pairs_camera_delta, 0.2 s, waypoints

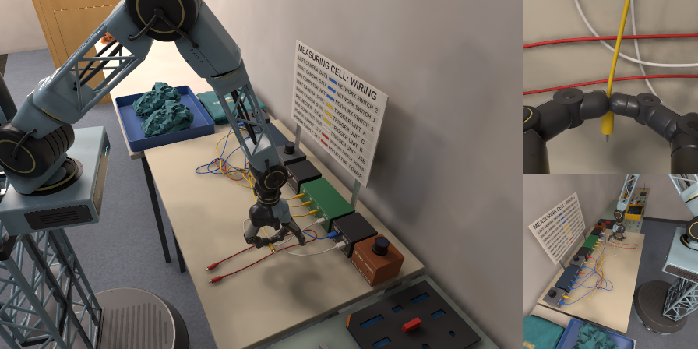R 24 206 1117, 3 78 63, 94 -23 25, 0, tips 0 -13 158, 30 97 176, 0 7 161, -30 95 176. Base. Camera 909, 1 -79 -62

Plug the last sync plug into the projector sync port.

position x=+4 y=+3 z=-4 rotation rx=+0.2 ry=+0.0 rz=-0.6 thumb thumb_x=+0 thumb_y=+8 thumb_z=-4 index index_x=+0 index_y=+0 index_z=+0 middle middle_x=+0 middle_y=-12 middle_z=-7 ring ring_x=+0 ring_y=+0 ring_z=+0 | base forward=+0 left=+0 turn_left=+0.0
